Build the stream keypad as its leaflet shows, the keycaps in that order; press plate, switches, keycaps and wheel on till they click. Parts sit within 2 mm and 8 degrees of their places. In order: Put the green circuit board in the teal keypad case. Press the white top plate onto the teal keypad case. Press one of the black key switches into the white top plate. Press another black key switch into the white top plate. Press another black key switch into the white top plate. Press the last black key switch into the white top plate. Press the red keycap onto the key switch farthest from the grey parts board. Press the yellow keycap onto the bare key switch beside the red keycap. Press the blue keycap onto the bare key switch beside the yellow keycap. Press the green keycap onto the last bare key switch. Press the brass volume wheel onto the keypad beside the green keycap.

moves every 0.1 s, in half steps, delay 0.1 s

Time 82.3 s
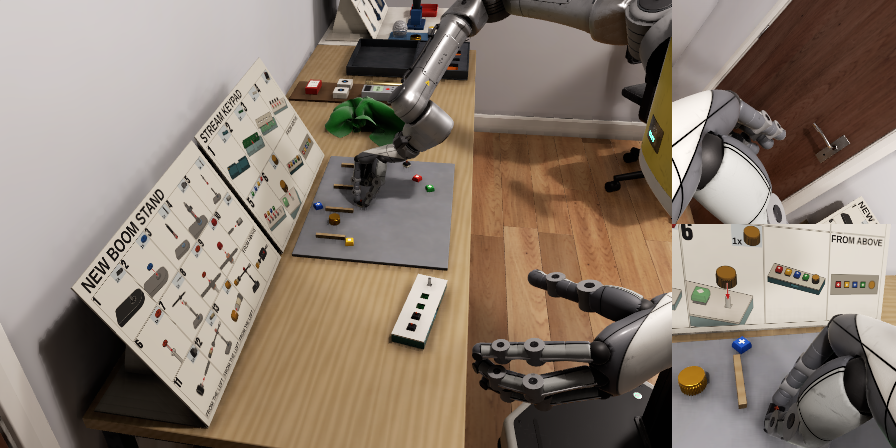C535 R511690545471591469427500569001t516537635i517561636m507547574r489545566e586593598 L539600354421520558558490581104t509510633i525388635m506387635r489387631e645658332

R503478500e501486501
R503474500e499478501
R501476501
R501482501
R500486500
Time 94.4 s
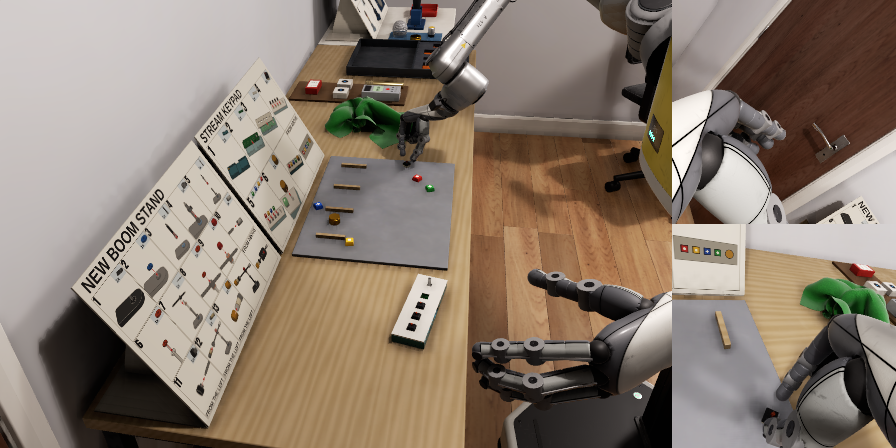C535 R541686587479597485439500579009t516532634i516568635m507547580r489543571e616576612 L539600355421520558558490581104t509510633i525388635m506387635r489387631e645658332

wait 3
R499506501
R497512503
R499518501
R501518501
R501516501
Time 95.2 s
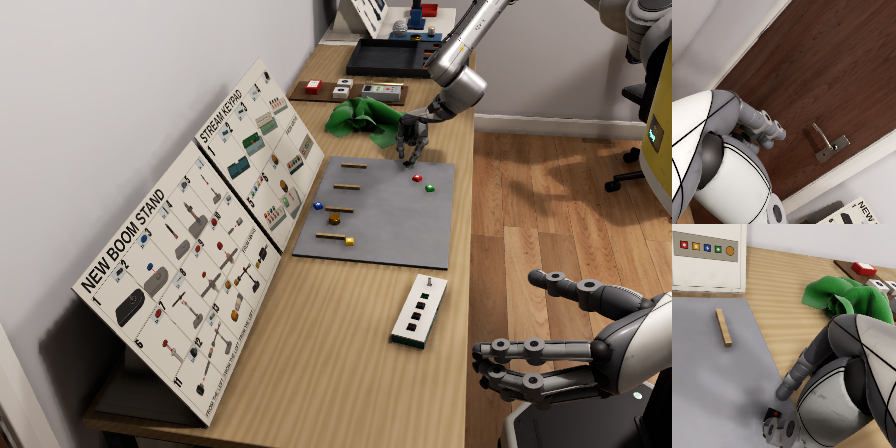C535 R541688588479597485439500579009t516532634i516568635m507547580r489543571e615578612 L539600355421520558558490581104t509510633i525388635m506387635r489387631e645658332

R501510501
hold
hold
hold
Rt500502500i500496500
Rt501504500i501495500
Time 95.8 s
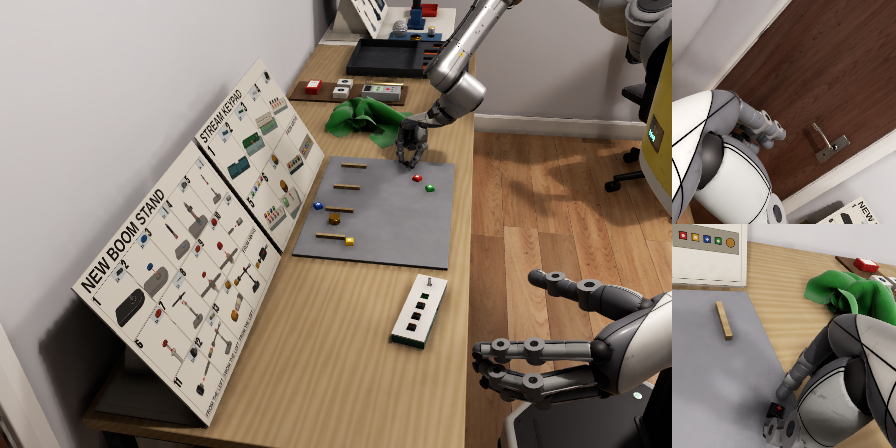C535 R541691588479597485439500579008t516532634i516568635m507547580r489543571e614580612 L539600355421520558558490581104t509510633i525388635m506387635r489387631e645658332

Ri501495500
Rt501503500i501495500
Rt500503500i500495500
Rt500501500i500498499
Rt500503499i500496498m500500498r500500498
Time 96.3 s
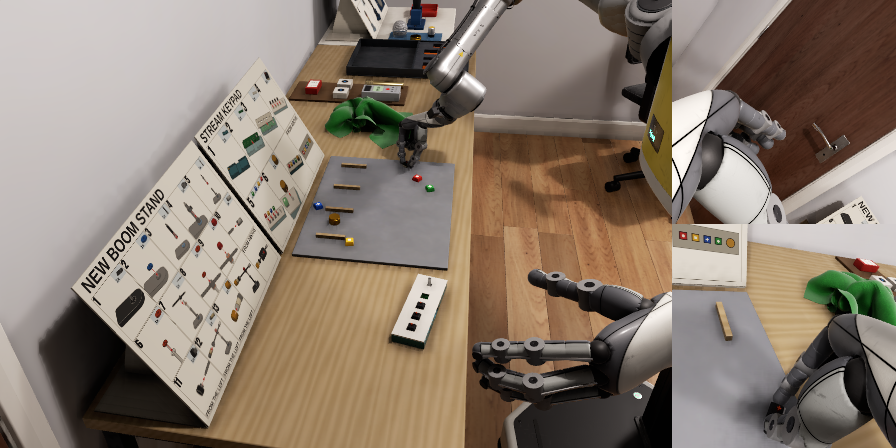C535 R541691588479597485439500579002t516536634i517562636m507547580r489543571e614580612 L539600355421520558558490581104t509510633i525388635m506387635r489387631e645658332

Rm500500497r500500497
Rt501506499i501495499m500500496r500500497
Rr500500497
Rm500500497r500501498
Rt500504499r500501498
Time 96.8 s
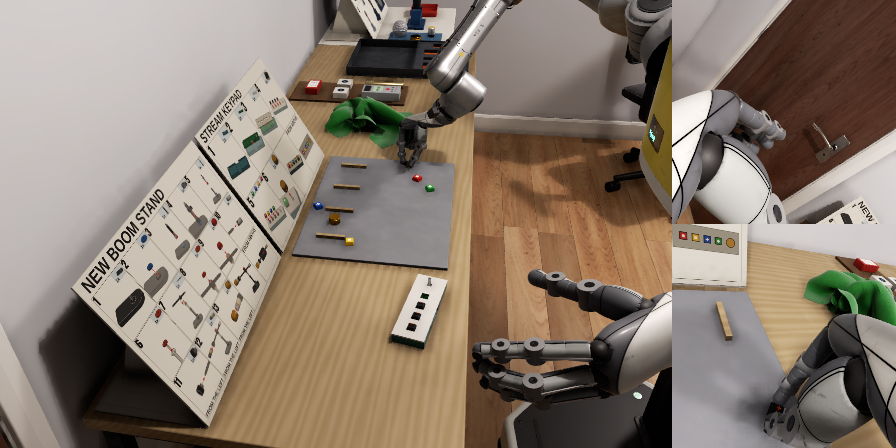C535 R541691588479597485439500579001t516537634i517562636m507547576r489544567e614580612 L539600355421520558558490581104t509510633i525388635m506387635r489387631e645658332

Rt500504499
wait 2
R501498499
R501494499
R503488500
R501482501
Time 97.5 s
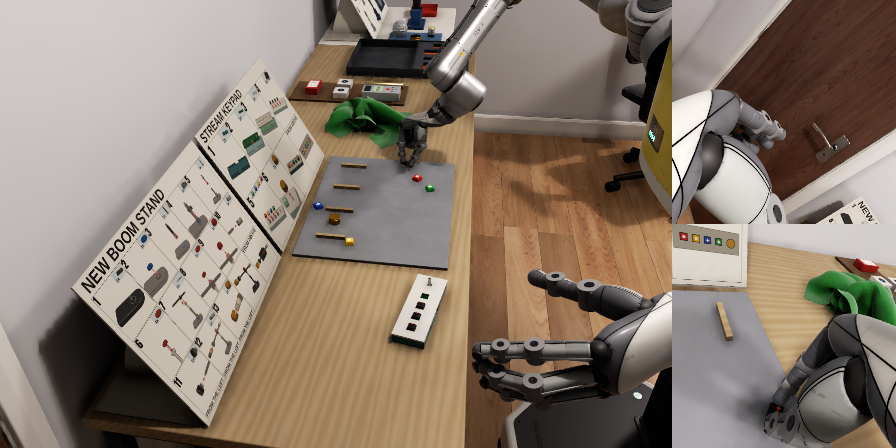C535 R541690588479597485439500579001t516536634i517562636m507547574r489545566e614579612 L539600355421520558558490581104t509510633i525388635m506387635r489387631e645658332

R501476501
R501474499
R501478499
R501484499
hold
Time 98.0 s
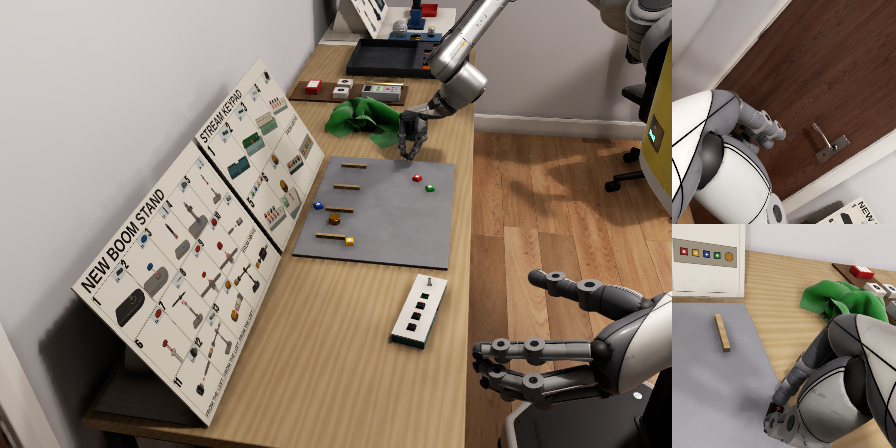C535 R541685588479597485439500579001t516536634i517562636m507547574r489545566e617576612 L539600355421520558558490581104t509510633i525388635m506387635r489387631e645658332

hold
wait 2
R503490494
R502482484500498500500e493488496
R501474469500496500500
R498468452500494500500
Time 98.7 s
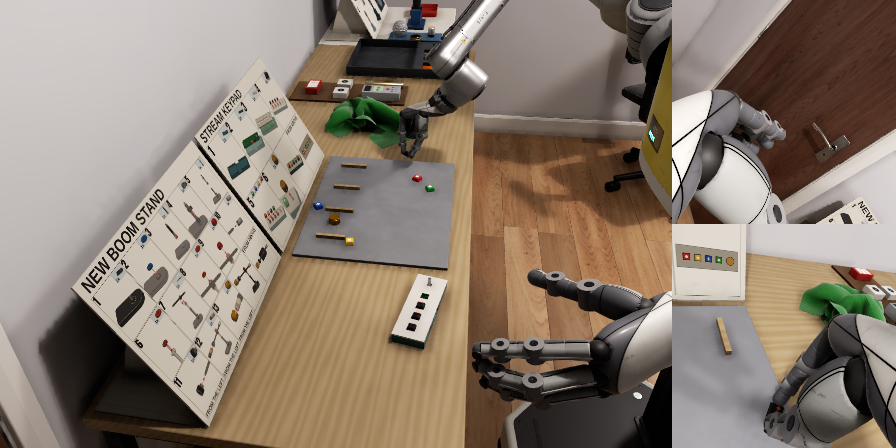C535 R541683586479597484439500579001t516536634i517562636m507547574r489545566e617575612 L539600355421520558558490581104t509510633i525388635m506387635r489387631e645658332

R499466429500492500500
R499470412500490500500t500505499
R498478400500488500500
R498486394500488500500
R498492391500488500500e424516470
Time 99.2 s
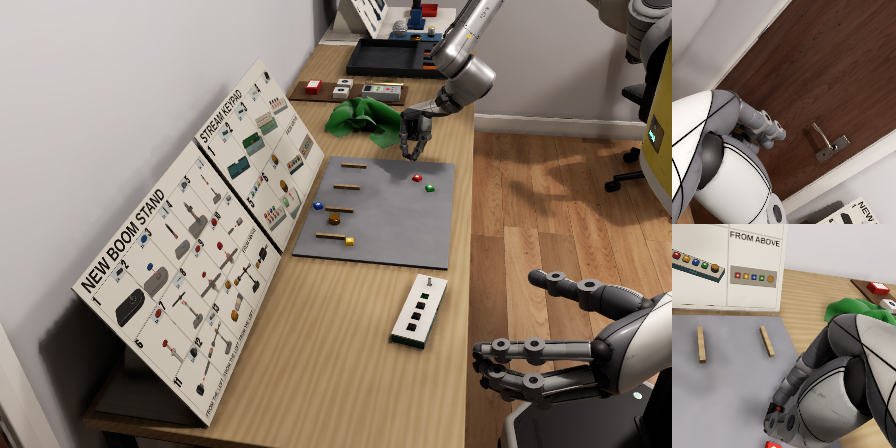C535 R540675564481597483432499573001t516537635i517562636m507547574r489545566e607575609 L539600354421520558557490581104t509510633i525388635m506387635r489387631e645658332

R498498391499488499500e417516463
R500498390499486499500
R498500391500488500500
R498500391500488500500
R500500392500488500500
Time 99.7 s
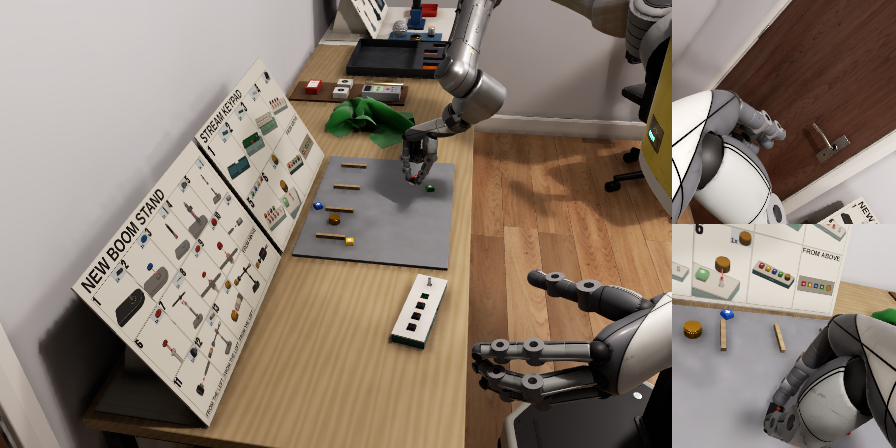C535 R539675536483597481425500566001t516537635i518562636m507547574r489545566e585582597 L539600354421520558557490581104t509510633i525388635m506387635r489387631e645658332

R500498392499488501500e420526430
R498498391499488501500
R498498391500486500500
R500500392500486500500
R500500392499488501500
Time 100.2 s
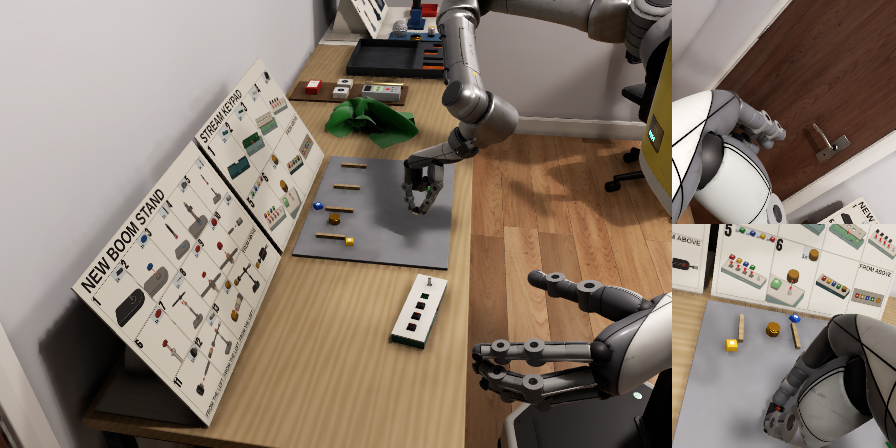C535 R538675510485597480418499558001t516537635i518562636m507547574r489545566e568587582 L539600354421520558557490581104t509510633i525388635m506387635r489387631e645658332

R500502392499488501500
R500504392500488500500
R498508394500488500500
R498516400497488500500
R499526409499488501500
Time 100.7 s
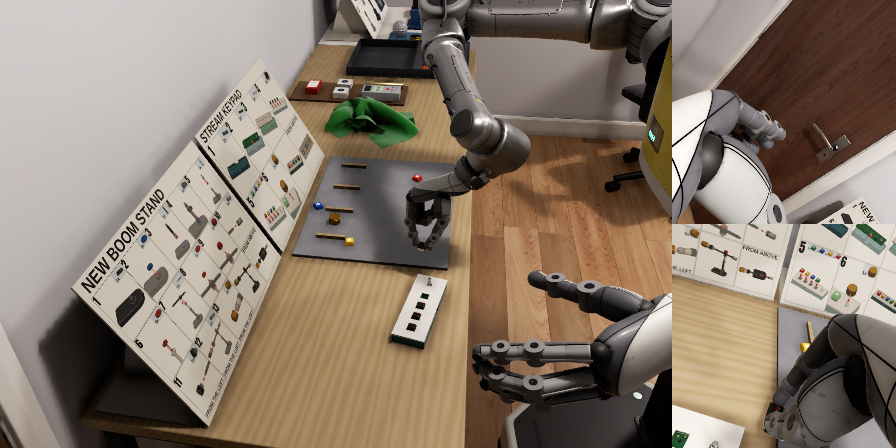C535 R537676481487597478413499548001t516537635i518561636m507547574r489545566e554595558 L539600354421520558557490581104t509510633i525388635m506387635r489387631e645658332

R500534428499490501500
R501536446499492501500
R501530472
R502522490
R503512500
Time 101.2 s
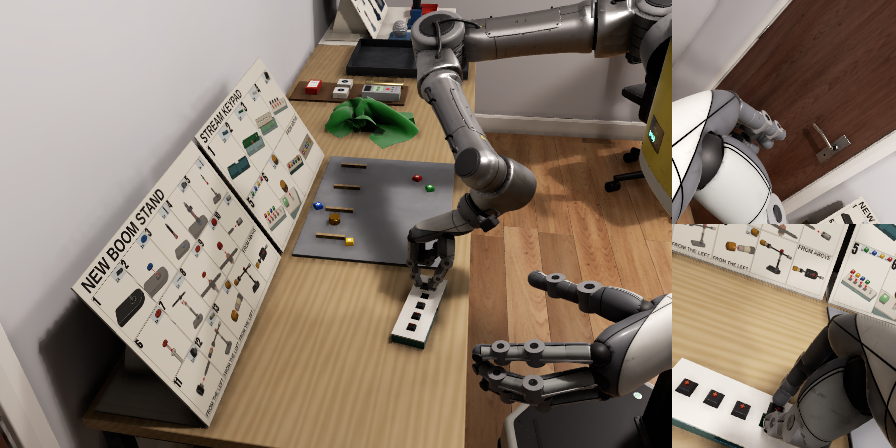C535 R536685463489597477409499542001t516537635i518561636m507547574r489545566e550604542 L539600354421520558558490581104t509510633i525388635m506387635r489387631e645657332

hold
R501500501
hold
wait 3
R503498503
R503498506
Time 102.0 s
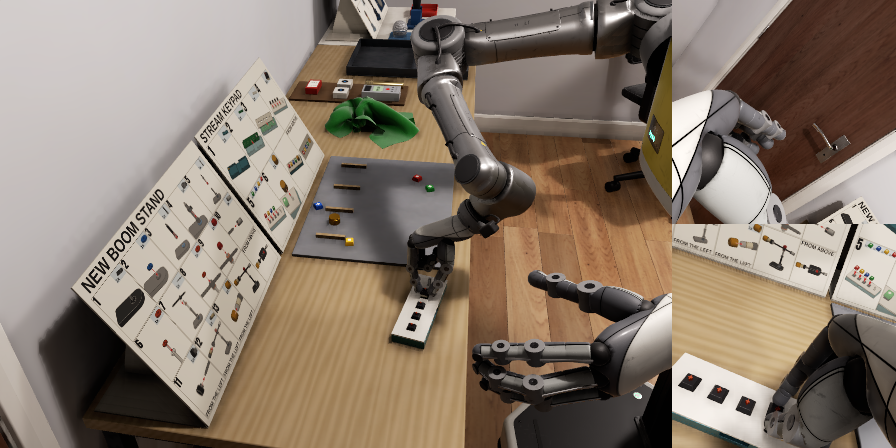C535 R536686463489597477409499542001t516537635i518561636m507547574r489545566e550604542 L539600354421520558558490581104t509510633i525388635m506387635r489387631e645658332

hold
hold
hold
R503498500
R501500499
R501502499
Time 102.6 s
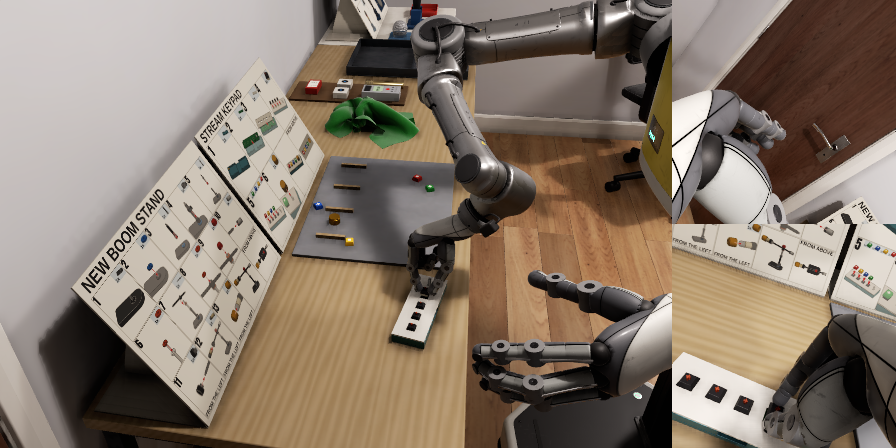C535 R536686463489597477409499542001t516537635i518561636m507547574r489545566e550604542 L539600354421520558558490581104t509510633i525388635m506387635r489387631e645658332

R501504501
R503504503
R503506503
hold
R501504501
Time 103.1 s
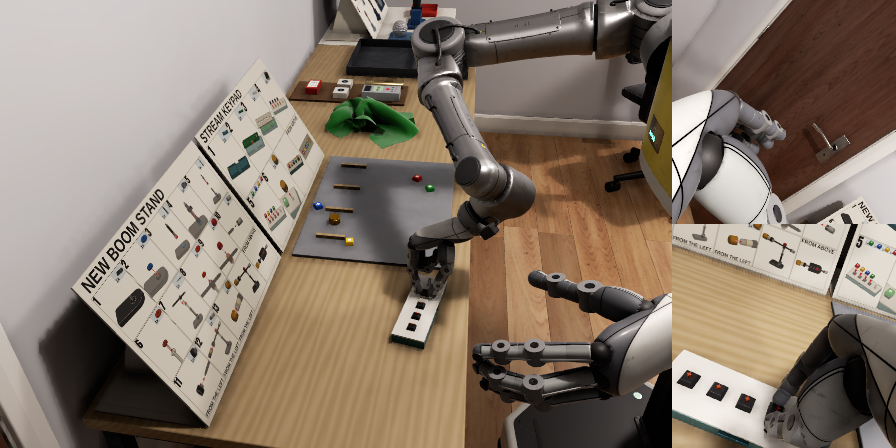C535 R536688463489597477409499542001t516537635i518562636m507547574r489545566e550605542 L539600354421520558558490581104t509510633i525388635m506387635r489387631e645658332

hold
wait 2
Rt500502499i500498499
R501500501t500501500i500499500
R501496501t500499500i500501500
R503494503i500501500
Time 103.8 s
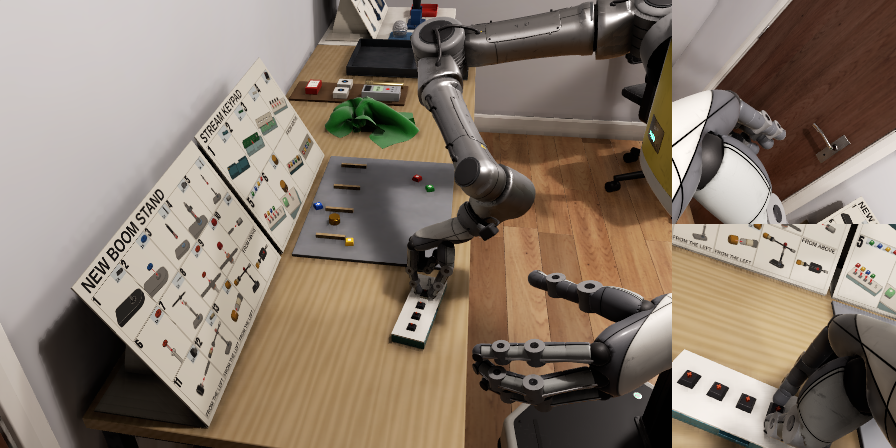C535 R536687463489597477409499542002t516536635i517562636m507547574r489545566e550605542 L539600354421520558558490581104t509510633i525388635m506387635r489387631e645658332

R503492503t500499500i500501500
R503490500t500499500i500502500
R503492500t499497500i499505500m500500502r500500501
Rt500498500r500499503
Rt500499500m500499503r500499504
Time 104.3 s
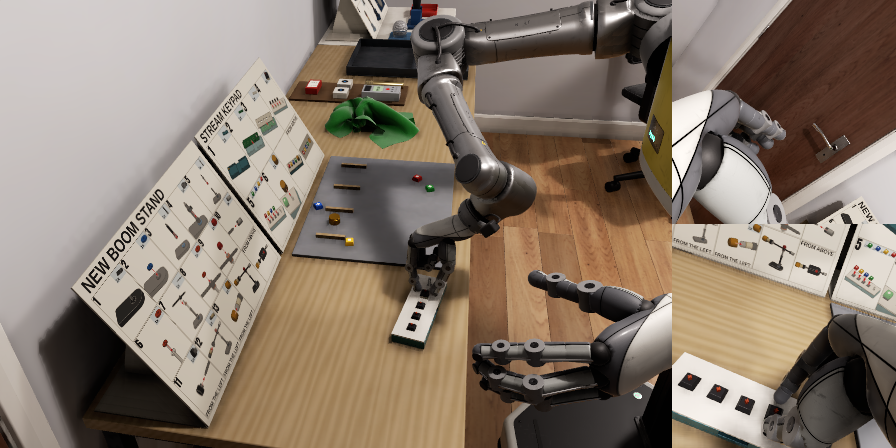C535 R536686463489597477409499542007t516533635i517566636m507547576r489544567e550604542 L539600354421520558558490581104t509510633i525388635m506387635r489387631e645658332

Rm499500502r500499504
Rt501503500i500498500m499500504r500500503
R501496501t501506500i500494500
Rt501506500
Rt501506500i501494500
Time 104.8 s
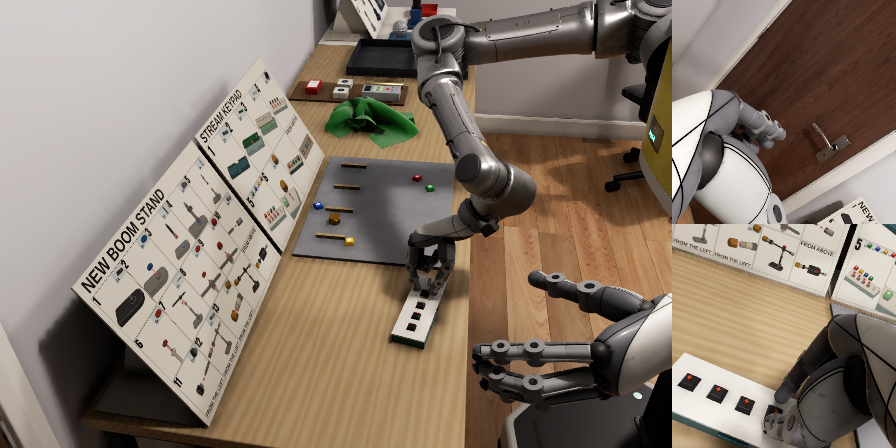C535 R536686463489597477409499542000t516538635i517563636m506547580r489544571e550604542 L539600354421520558558490581104t509510633i525388635m506387635r489387631e645658332

Rt501505500i501494500
Rt501505500i501494500
Rt501505500
R501500501t501508497i501492497m500500499r500500499
R501504501t501507497m500500498r500500498
